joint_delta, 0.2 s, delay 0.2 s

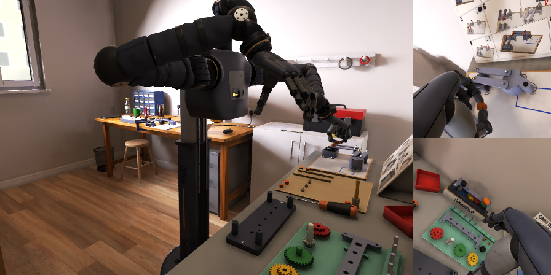R joints 106 89 -85 124 -100 77 -144, 447 -376 314, 0 0 -100, 100 0 0, 96, tips 15 -12 123, 21 106 124, 4 106 125, -13 107 122, -28 104 102. L joints 97 58 -121 126 41 -84 119, 473 296 104, 2 2 -100, -77 -64 -3, 4, tips 18 -33 106, 18 -58 108, 6 -45 62, -10 -43 56, -22 -42 51. Torso joints 726. Base. Camera 646 -942 388, -57 79 -22, 81 59 0

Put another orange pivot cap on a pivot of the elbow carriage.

R497501497501497496501500t500500500 L519613480378491654334496t500497498i501505498m500501500r500500500l500500500 T503
